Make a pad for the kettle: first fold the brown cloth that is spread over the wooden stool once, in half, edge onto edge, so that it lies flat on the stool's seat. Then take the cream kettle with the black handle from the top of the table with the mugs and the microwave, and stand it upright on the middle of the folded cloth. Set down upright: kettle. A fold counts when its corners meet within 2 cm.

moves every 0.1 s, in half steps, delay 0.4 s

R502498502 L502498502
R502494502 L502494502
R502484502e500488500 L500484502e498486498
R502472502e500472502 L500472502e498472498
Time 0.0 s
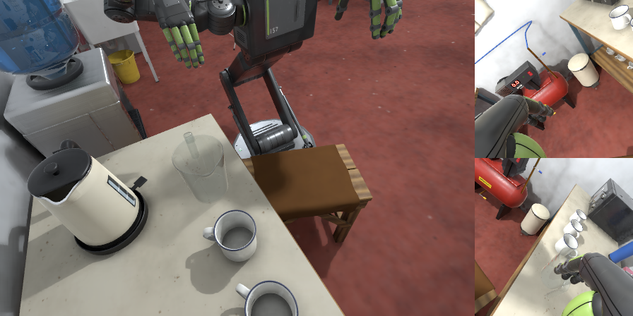C549 R461575402500600500543500410096t515488623i521606624m504606625r487607622l472604602e400562467 L557566389500600501457499591096t515512623i521394624m504394625r487393622l472396602e603546456

R502460502e500462502 L502460502e498462500
R502450502e502458498 L502452502e496456501
R502446502e501456496 L502448502e494454501
R502452502e500460498 L502452502e496458499
R502458502e500462500 L502458502e498460498
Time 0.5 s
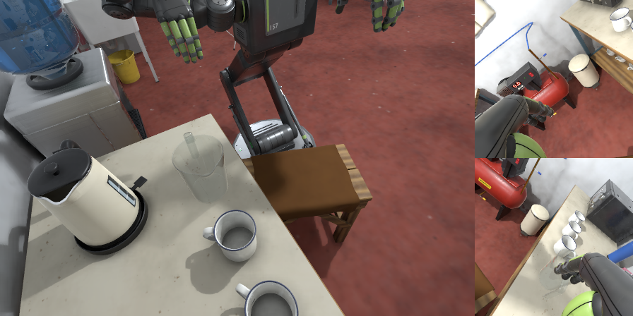C549 R461571402500600500543500410096t515488623i521606624m504606625r487607622l472604602e400559467 L557561389500600501458499591096t515512623i521394624m504394625r487393622l472396602e603542456

R502458502e500460502 L502460502e498460498
R502456502e500460502 L502458502e498458500
R500458502e500462500 L503458504e498460500
R500460502e500464500 L503460504e498462498
R502460502e500462500 L500462502e498462498
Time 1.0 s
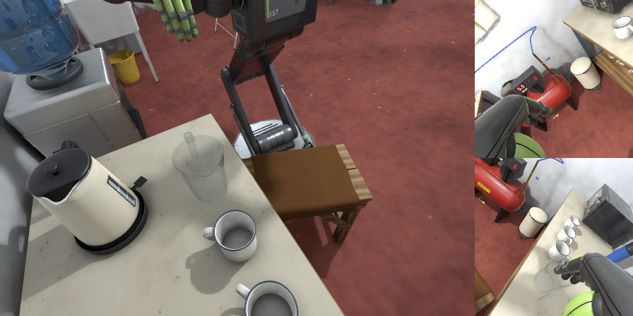C549 R461558402500600500543500410096t515488623i521606624m504606625r487607622l472604602e400547466 L557549389500600501458499591096t515512623i521394624m504394625r487393622l472396602e603530456

R502460502e500462502 L500460502e498460498
R503458504e498460502 L501460504e498460498
R503458504e498460502 L503458504e498460498
R501464504e499462504 L503464504e500462498
R500476502e497470507 L503476504e502470498
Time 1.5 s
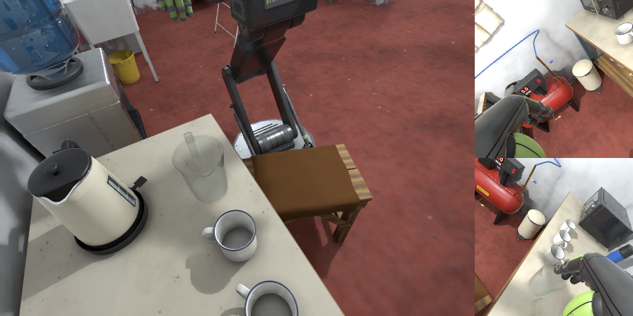C549 R461547401500600500543500410096t515488623i521606624m504606625r487607622l472604602e400536466 L557538389500600501457499590096t515512623i521394624m504394625r487393622l472396602e603520456

R502488502 L500490502
hold
hold
hold
hold
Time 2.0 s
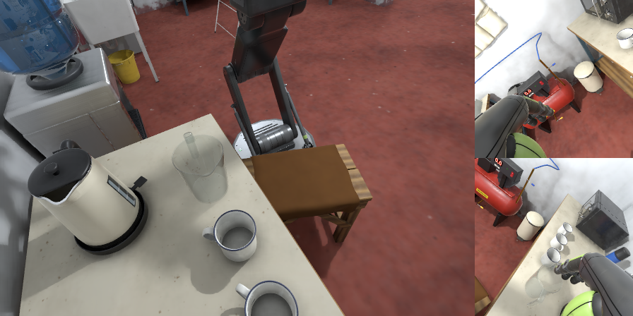C549 R461539401500600500543500410096t515488623i521606624m504606625r487607622l472604602e400526467 L557529389500600501457499590096t515512623i521394624m504394625r487393622l472396602e603509456

R516524497507494505500t500505501i500495501m500494500r500494500l500496502 L502526514501498506500t500495501i500505501m500506500r500506500l500504502e518502507
R533554490516488511500t500512501i500488501m500488500r500488500l500491505 L504560524502494512500t500489501i500512501m500512500r500512500l500509505e537502516
R546584486525482514500i500486501m500488500r500488500l500492504 L513594528506490513500t500489501i500514501m500512500r500512500l500508504e547518514
R550604487529480513500t500513500i500489500m500488500r500488500l501494503 L520616531508486511500t500487500i500511500m500512500r500512500l501506503e547544504
R550618493530480511500t500512500i500489500m500488500r500488500l501492503 L519628529508484509500t500488500i500511500m500512500r500512500l501508503e542558498
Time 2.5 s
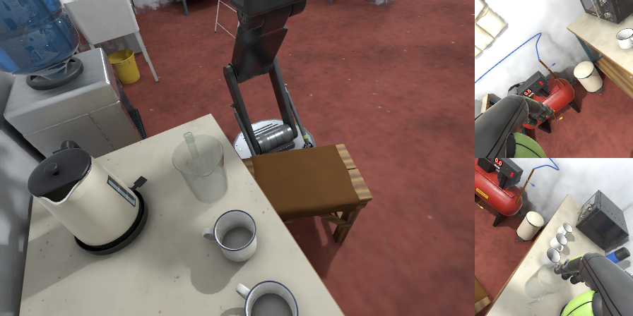C549 R461539401500600500543500410096t515488623i521605624m504606625r487607622l472604602e400526467 L557530389500600501457499590096t515512623i521394624m504394625r487393622l472396602e603509455

R545618500530480507500t500513500i500489500m500488500r500488500l501492502 L519628527507486505500t500488500i500511500m500512500r500512500l500508502e534560496
R541618511527482503500t500502500i500499500m500497500r500495500l500492502 L519628529506486501500t500498500i500500499m500501500r500506500l500508502e528560495
R538618520522486500500t500511500i500496500m500498500r500495500l500493500 L519628529506486499500t500489500i500504500m500502500r500505500l500508500e521562494
R535618526520490496500t500503500i500496500m500495500r500496500 L521626529506488499500t500497500i500504500m500505500r500504500l500505500e517562495
R534616530517492495500i500496500m500495500l500496500 L521626529506490497500t500497500m500505500l500504500e513564496
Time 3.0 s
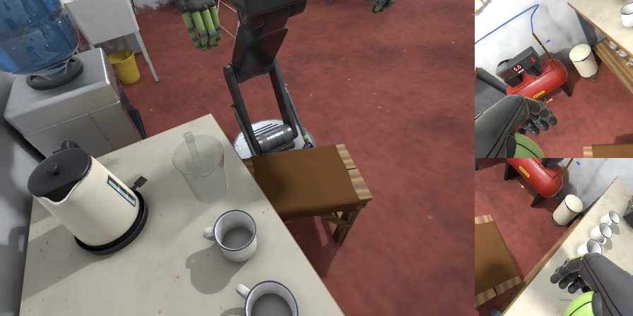C549 R473567399486596525556528422064t515507624i521586626m504587625r488587622l473592608e403531447 L560560396489599506448490585064t515493624i521414626m504413625r488413622l473408608e616517458

R531618535515496493500t500503500i500498500m500499500 L521628529503490495500t500501500i500501500m500501500e512564498
R529618537515500491500t501518497i500491499m500497499 L520628531503492495500t501485498i500507499m500503499e508576499
R525612540510504490500t500499500i500499500m500499500 L520624531503496495500t500500499i500501500m500501500
R524614544506506489500t500495500 L518628533503498495500t500491499i500506500m500505500
R523614547502510487500 L519626537501500494500t499507501i500497501m500500501
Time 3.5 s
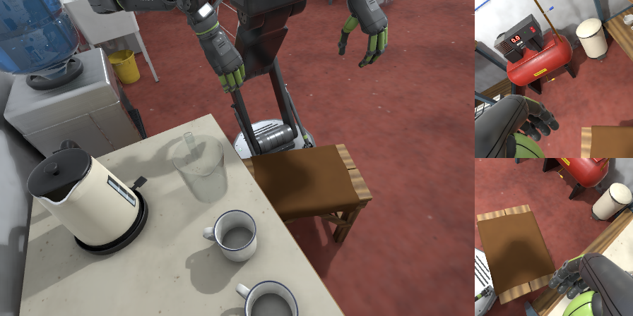C549 R483600405484589543565542437050t515515624i521580626m504579625r488579622l473582609e407545435 L565596404490599510438486577050t515486625i521421625m504420625r488421622l472418609e622535457

R520614545498516488500 L519626539499502494500i500498500e500570512
R518616544494520489500t500499500 L519626539497504494500m500499500e499566514
R516616542488522492500 L517624540495508497500e497564517
R513616538482526493500 L517622540495512497500e496566521
R510614533477528496500 L515618540495516497500e494566523
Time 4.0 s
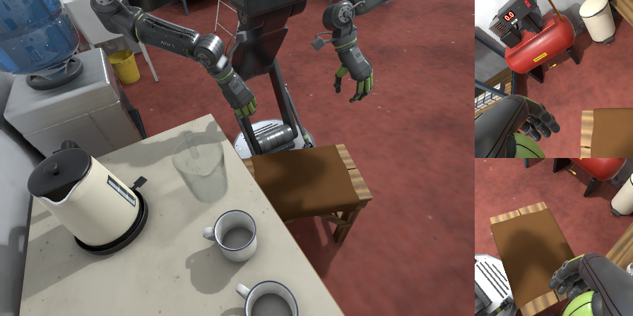C549 R489633416495586550566541437048t515516624i521578626m504579625r488579622l473581609e409556434 L571632413494599512436487575042t515481624i521424626m504422626r488421622l472419609e624556458

R507610527473530499500 L513614540493520497500e492564526
R506606519470530503500 L511610539492522499500
R506612513467534508500 L511614539492528499500e497576551
R507620507464540515500 L511620539490536500500e499588573
R509618504467542518500 L515616538490540502500e495578574
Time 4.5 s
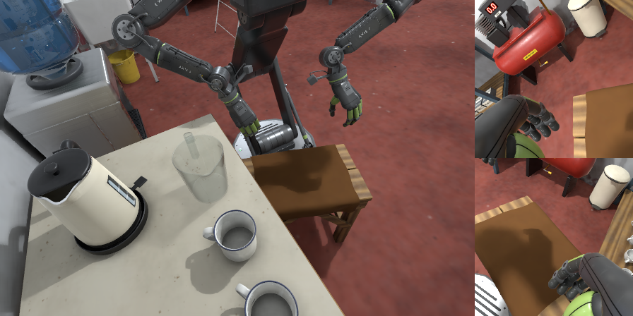C549 R493666426511592537552527419049t515515624i521578626m504579625r488579622l473581609e410575442 L575666423499600509444492582048t515485625i521422625m504422625r488421622l472419609e623574464

R509608503475544521500 L519608535492540501500e492564567
R504588501485544519500 L519586527494534501500e489548553
R502566500493538516500 L520564521498526500500
R500536498496524509500 L516534511498516500500
R500514498497512505500 L507512505
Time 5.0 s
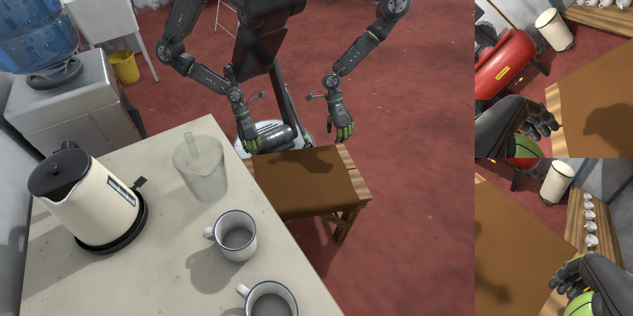C549 R496698429508599506520505402049t515515624i521578626m504579625r488579622l473581609e425605473 L578698433500600502473498596048t515485625i521422625m504422625r488421622l472419609e621594478

hold
hold
L500498500
hold
hold
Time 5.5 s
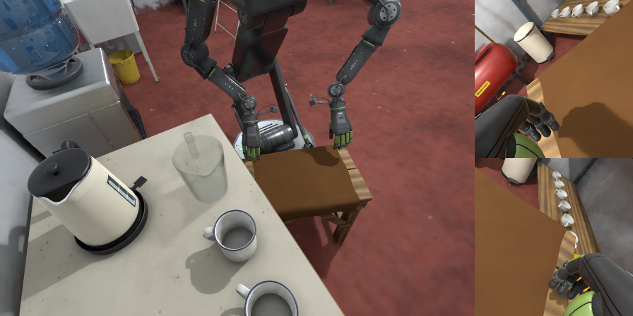C549 R496711429500600500496500400049t515515624i521578626m504579625r488579622l473581609e444617485 L581711437500600500490500600048t515485625i521422625m504422625r488421622l472419609e619602487

R500496500
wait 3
R500504500e501506506 L500504500e500506498
R500518500e501520506 L500518500e500520498
R500534500e500534502 L500534500e500534498
R500544500e502542500 L500544502e496544501
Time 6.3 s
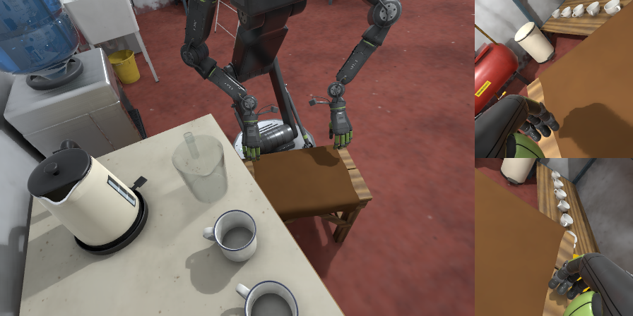C549 R496711429500600500496500400049t515515624i521578626m504579625r488579622l473581609e444617485 L581711437500600500490500599048t515485625i521422625m504422625r488421622l472419609e619602487

R500546500e502542500 L500546500e496546503
R500540500e498542500 L500540500e500542500
R500524500e492534501 L500524500e508530499
hold
L502500500
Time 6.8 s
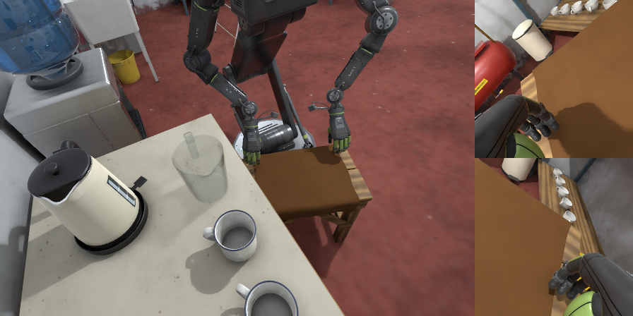C549 R496718429500600500496500400049t515515624i521578626m504579625r488579622l473581609e445623485 L581718437500600500490500599048t515485625i521422625m504422625r488421622l472419609e618609487

L500502500
hold
Lt501499500
hold
hold
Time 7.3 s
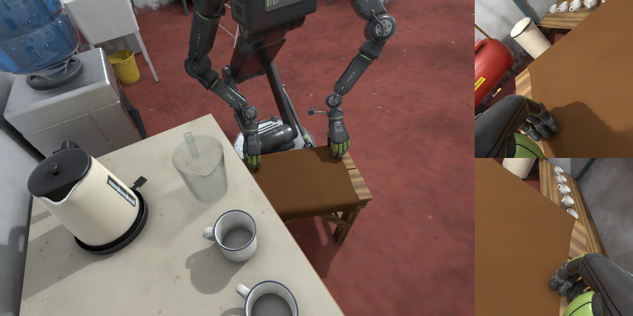C549 R496724429500600500496500400049t515515624i521578626m504579625r488579622l473581609e444630486 L581724437500600500490500599048t515485625i521422625m504422625r488421622l472419609e619615486

R502502500 L500502500
R500502500502498500500
R500502500 Lm500499500
R502504498i500500499 L499502496t501499500
R502502487 L500502488
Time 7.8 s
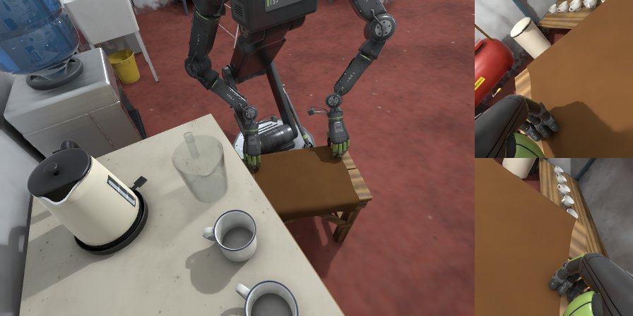C549 R496724429500600500496499400049t515515624i521578626m504578625r488579622l473581609e444630486 L581724437500600500490500599048t514485624i521422625m504422625r488421622l472419609e619615486

R504502475 L502502475500500500500t502498500
R503502461i500501500 L505502460
R504502453i500500501 L506502452t501496499
R503502449t500502501 L505502448
R505502446m500503501 L507502446i500499500
